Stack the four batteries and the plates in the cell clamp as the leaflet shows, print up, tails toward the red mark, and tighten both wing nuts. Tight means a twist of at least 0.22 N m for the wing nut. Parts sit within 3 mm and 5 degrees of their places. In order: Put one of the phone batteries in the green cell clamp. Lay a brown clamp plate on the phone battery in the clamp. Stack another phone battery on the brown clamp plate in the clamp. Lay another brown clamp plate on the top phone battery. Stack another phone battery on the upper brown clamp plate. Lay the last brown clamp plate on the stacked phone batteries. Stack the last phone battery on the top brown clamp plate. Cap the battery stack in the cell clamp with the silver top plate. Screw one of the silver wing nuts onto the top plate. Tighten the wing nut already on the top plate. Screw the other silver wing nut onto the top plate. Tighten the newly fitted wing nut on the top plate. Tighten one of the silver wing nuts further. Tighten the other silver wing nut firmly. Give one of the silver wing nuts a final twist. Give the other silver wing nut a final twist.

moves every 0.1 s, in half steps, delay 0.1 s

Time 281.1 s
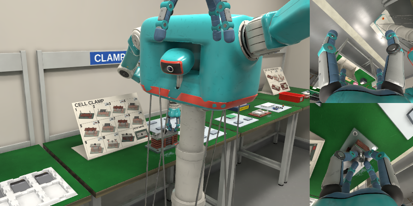C514 R528629606500600500555500417023t500480623i518500624m500516624r481500623e463543611 L512498365500600500434500575126t500573623i573500623m500427623r427500623e576477364

Rt500504500i494500500m500494500r505500500
Rt500504500i500500499r505500500
R500498500t500499500i500500499m500501500r505500500
Rt500499500m500501499r505500500
Rt500502499i497500499m500496498r502500499
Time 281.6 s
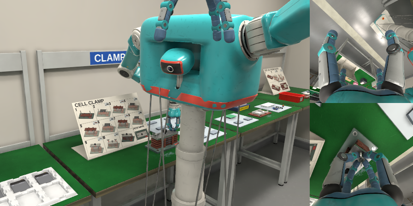C514 R528629606500600500555500417015t500484623i516500623m500512624r488500624e463543611 L512498364500600500434500575126t500573623i573500623m500427623r427500623e576477364

Rt500507497i491500496m500489495r508500495
Rt500511495i485500493m500484492r513500492
R500498502t500512494i483500491m500482490r516500490
Rr515500491
hold
R500496502500502500500r514500492
R500498502500518500500
R500498502500536500500
R500500502500556500500
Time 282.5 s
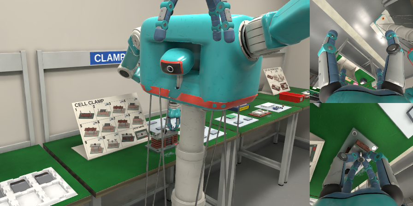C514 R528629606500600500551500414011t500485623i514500623m500509623r490500622e463543611 L512498364500600500434500575126t500573623i573500623m500427623r427500623e576477364

R500500502500572500500
R502498502500580500500
R502498502500582500500
R504498502500582500500
R504500502500582500500
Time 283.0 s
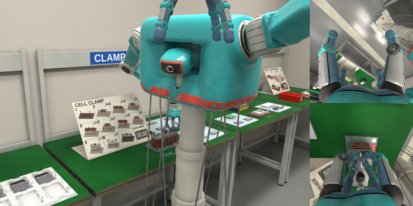C514 R527630606500600500487500401011t500485623i514500623m500509623r490500622e467538615 L511498364500600500434500575126t500573623i573500623m500427623r427500623e576477364

R504498500500582498500t500512494i484499491r513499493
R506498499500582498500
R506498499500582500500
R506498497498580500500
R506498497498582500500
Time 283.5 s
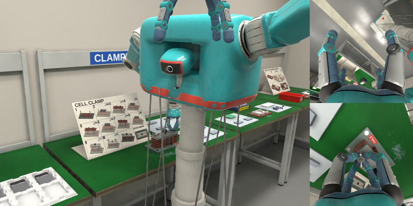C514 R527630607500600501422500438011t500485623i514500622m500509623r490500622e471532619 L511498365500600500434500575126t500573623i573500623m500427623r427500623e576477364

R506498495500582498500
R506498495500582498500
R505498493498582500500
R505500493498582500500
R505500491498582500500i484499492r513499493
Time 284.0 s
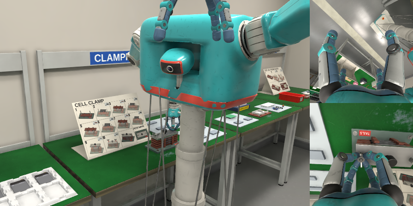C514 R527630607500600501400500510011t500485623i514500622m500509623r490500622e476528622 L511498365500600500434500575126t500573623i573500623m500427623r427500623e576477364

R503498492498582500500i484499492r513499493
R503498492498580500500i484499492r513499493
R503500490498582500500i484499491r513499493
R501500490498582500500i484499491m499483490r513498493
R499500490498582500500i484498491m499483490r513498493
